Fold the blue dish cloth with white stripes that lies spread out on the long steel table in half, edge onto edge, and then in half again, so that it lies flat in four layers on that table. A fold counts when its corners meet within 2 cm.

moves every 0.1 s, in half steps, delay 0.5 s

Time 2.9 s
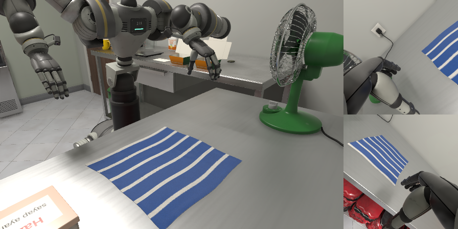C525 R415553405500600500574500433080t513490603i518589604m503590605r489590602l476588586e363453461 L524549432500600500426500567080t513510603i518411604m503410605r489410602l476412586e552518512

hold
R511504490t500503501i500497501m500496500r500496500l500497501 L499504494t500497501i500503501m500504500r500504500l500503501
R528512475t500507501i500493501m500493500r500493500l500495503 L497512486t500493501i500507501m500507500r500507500l500505503
R547520456t500510501i500490501m500490500r500490500l500493504 L497522475t500490501i500510501m500510500r500510500l500507504
R562524445t500511500i500489500m500489500r500490500l500494503 L497528467t500489500i500511500m500511500r500511500l500506503
R568526439t500511500i500490500m500489500r500489500l501494503 L496530462498500499500t500489500i500510500m500511500r500511500l500507503
R569528437498502499500t500511500i500490500m500489500r500489500l501493502e562520418 L494532458498502499500t500489500i500510500m500511500r500511500l500507502
R569528437t500507500i500497500m500498500r500494500l500493502e557528425 L495534456i500504500m500502500r500506500l500507502
R569528437t501522497i500489499m500494499r500495500l500492501e560530432 L495536456t501477497i500512499m500506499r500505500l500507501
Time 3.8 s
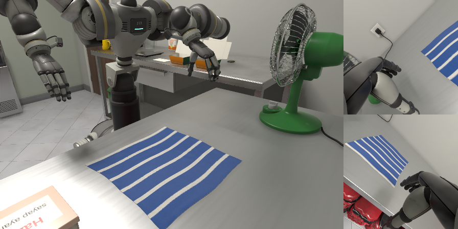C525 R421555400500600500574500433074t513496605i518582606m503583605r490583602l476583588e370452452 L524552429500600500426500567074t513504605i518418606m503417605r490417602l476416588e551519510

R570528438499500497500t500502500i500499500m500498500r500499500l499501499e563530438 L495536456498500499500t500499500i500501500m500502500r500501500l500504500
R570528438t500505500i500497500m500497500r500498500l499500499e563534443 L495536456498502499500t500495500i500503500m500503500r500502500l500503500
R569528437498502499500t499492501i500502500m500499500l499501498e561536449 L492536457498502499500t499509500i500497500m500501500
R569528437498502499500t500495500m500499500e561540453 L492536457t500505500m500501500
